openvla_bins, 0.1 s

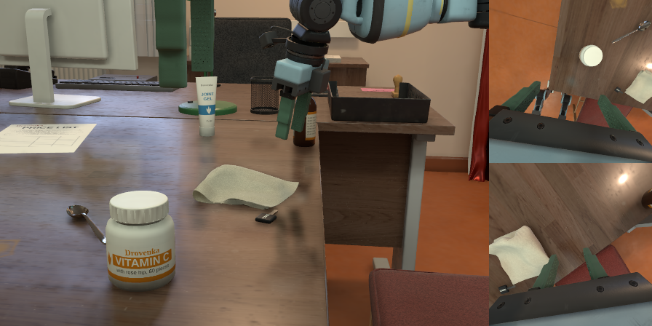R 80 -61 972, -16 90 41, 52 -28 81, 48. L -48 -85 485, -1 96 26, 11 -26 96, 110. Camera 283, 1 -96 -26

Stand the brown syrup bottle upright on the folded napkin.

133 123 140 135 135 139 128 128 128 128 128 128 128 255
